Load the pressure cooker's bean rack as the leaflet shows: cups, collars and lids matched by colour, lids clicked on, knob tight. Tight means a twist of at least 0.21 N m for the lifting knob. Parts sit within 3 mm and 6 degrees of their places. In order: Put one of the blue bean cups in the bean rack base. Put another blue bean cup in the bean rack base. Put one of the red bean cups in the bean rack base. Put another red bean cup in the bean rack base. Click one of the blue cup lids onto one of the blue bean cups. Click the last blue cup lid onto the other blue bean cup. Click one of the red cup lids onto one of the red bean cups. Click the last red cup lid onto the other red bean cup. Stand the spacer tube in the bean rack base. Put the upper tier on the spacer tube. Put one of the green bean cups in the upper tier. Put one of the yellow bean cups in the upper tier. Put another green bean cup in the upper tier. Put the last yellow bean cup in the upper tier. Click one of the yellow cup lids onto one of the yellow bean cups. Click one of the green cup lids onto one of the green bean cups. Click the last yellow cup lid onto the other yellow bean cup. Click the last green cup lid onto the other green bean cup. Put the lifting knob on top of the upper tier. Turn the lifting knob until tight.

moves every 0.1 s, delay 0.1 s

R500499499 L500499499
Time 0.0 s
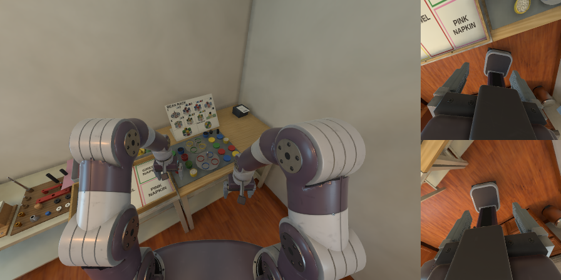C544 R530657325500600500600500503094e540543287 L454657347500600500600500503094e454550298

B502498502
B508494506
B516488513
B524482520
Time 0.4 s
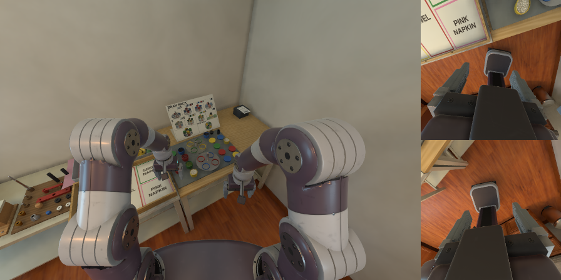C544 R531657326500600500600500503094e541543288 L454657347500600500600500503094e454550299

B531477525
B538472530
B544468536
B549465540
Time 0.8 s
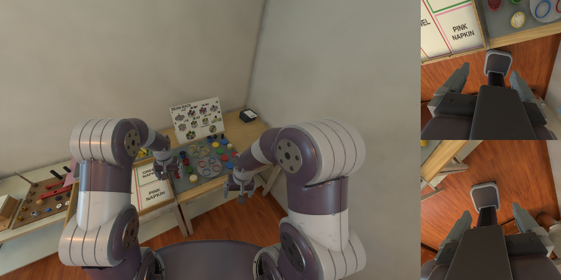C544 R531657326500600500600500503094e541543288 L454657347500600500600500503094e454550299

B553463543
B555461545
B557459546
B557459545
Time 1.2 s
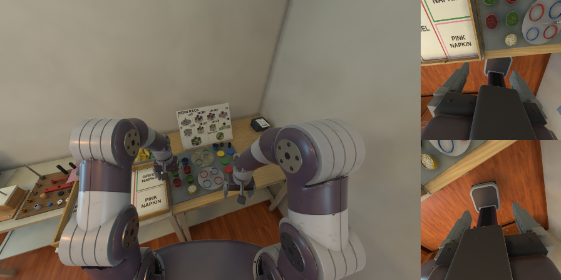C544 R530657325500600500600500503094e540543287 L454657347500600500600500503094e454550299

B556460545
B553462543
B550464541
B545467537
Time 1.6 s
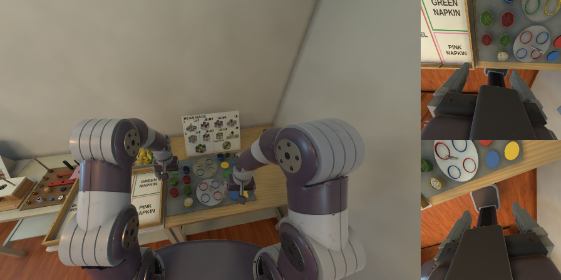C544 R530657325500600500600500503094e540543286 L454657347500600500600500503094e453550298

B540471532
B533476527
B526481521
B518486515
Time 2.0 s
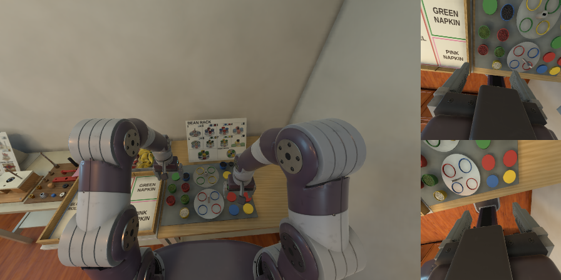C544 R530657325500600500600500503094e539542285 L454657346500600500600500503094e453550297

B510492509
hold
hold
hold
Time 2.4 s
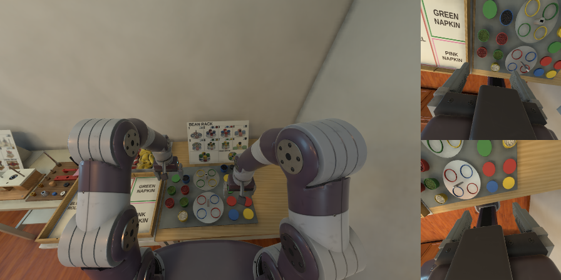C544 R530657324500600500600500503094e540542286 L454657346500600500600500503094e453550297

hold
hold
hold
hold
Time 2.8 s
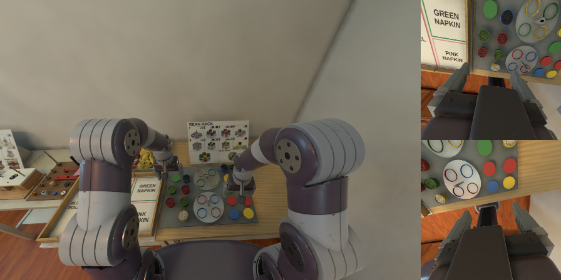C544 R530657325500600500600500503094e540543287 L454657347500600500600500503094e454550298

hold
hold
hold
R499505512500496500468 L502509506500505500468
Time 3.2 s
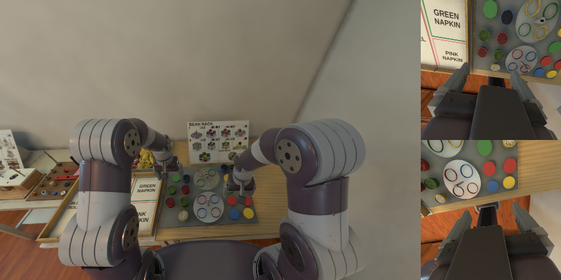C544 R530657325500600500600500503094e540543287 L454657347500600500600500503094e454550298

R498512525500492500500 L504520513500511500500
R498520538500487500500 L506531522500518500500
R497525546501483500500 L507538529501523500500
R496527550501481500500 L508541531501525500500
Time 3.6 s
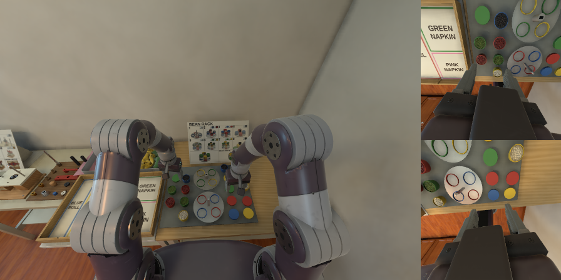C544 R530664337500600499599500517062e539547297 L456667354500600499599500483062e454556306

R494527549501480500500 L508542530501525500500
R495527547501480500500 L508541528501525500500
R496527546502481500500 L509541527501525500500
R497529547502481501500 L509542528501525499500
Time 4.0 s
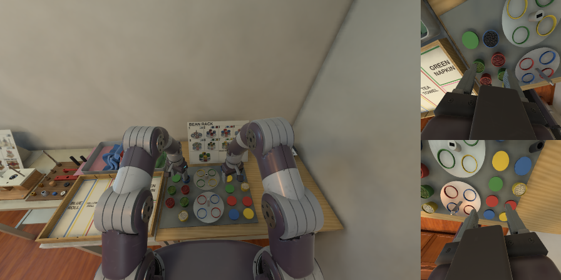C544 R527676358500600499590500544062e536561314 L459685366500600499586500449062e457572320

R498530548501481501500 L508541527502525499500
R497529549501481500500 L507536519502520500500
R496528549502481500500 L505527510502515500500
R496528547502481500500 L503514503501508500500
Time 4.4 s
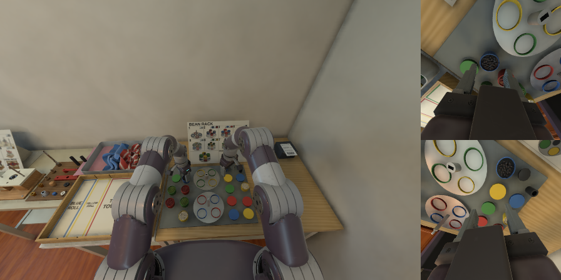C544 R526687375500600498576501565062e535580327 L462700375500600499567499426062e459590329

R496528543502481500500
R497527534502484500500 L500499499501500500500
R498524524502489500500 L500499499
R499515513502494500500
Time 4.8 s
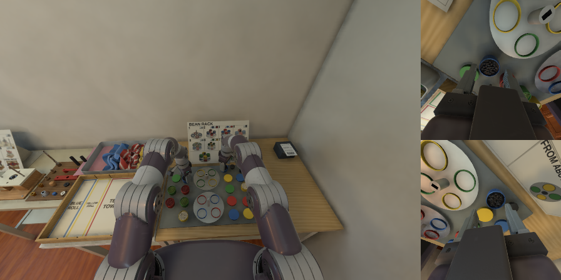C544 R525700395500600499555501583062e534604336 L463704376500600500562500421062e459594330

hold
hold
hold
hold
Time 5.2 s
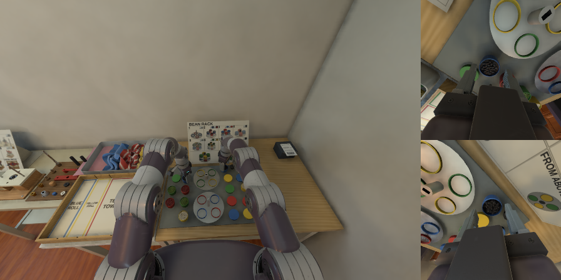C544 R524703397500600500552500585062e534611337 L463704376500600500562500421062e459594330

hold
R500498498 L500498499
R500498497
hold
hold
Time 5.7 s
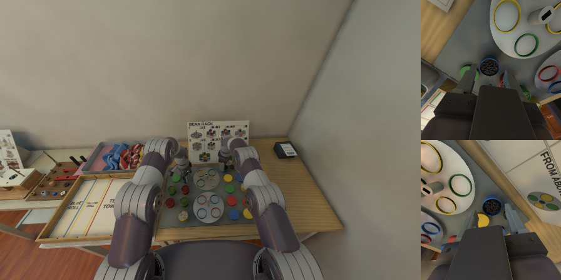C544 R524703397500600500552500585062e534610337 L463704376500600500562500422062e459593330

hold
L500506501
L500513503
L500514502
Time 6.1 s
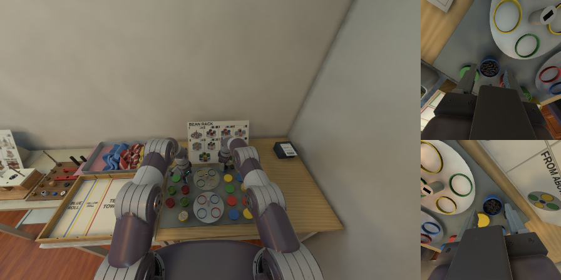C544 R524703397500600500552500585062e534610337 L463705376500600500562500422062e459595331

L500511500
L500506498
L501502498
hold
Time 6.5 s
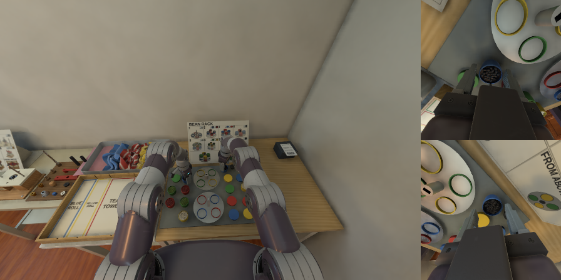C544 R524703397500600500552500585062e534610337 L463710377500600500562500422062e459599332

hold
L500499499500500500476
hold
hold
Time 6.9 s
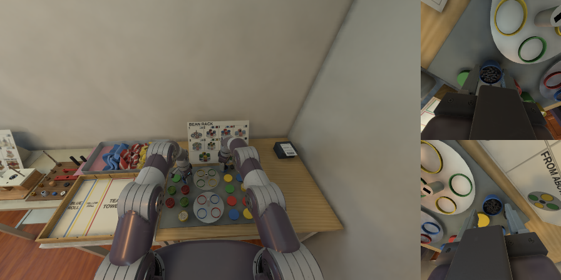C544 R524703397500600500552500585062e534610337 L463710377500600500562500422048e459599332

hold
L500497499
L500487499
L502475496
L507465485
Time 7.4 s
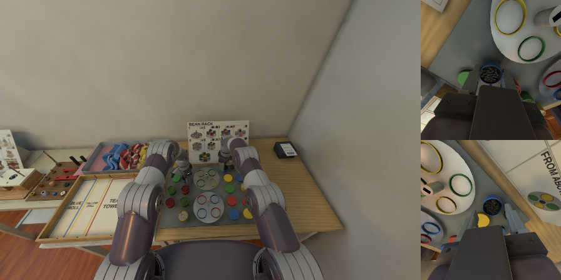C544 R524703397500600500552500585062e534610337 L463708377500600500562500422048e459598331

L512462473
L518469463
L523481456
L525493452
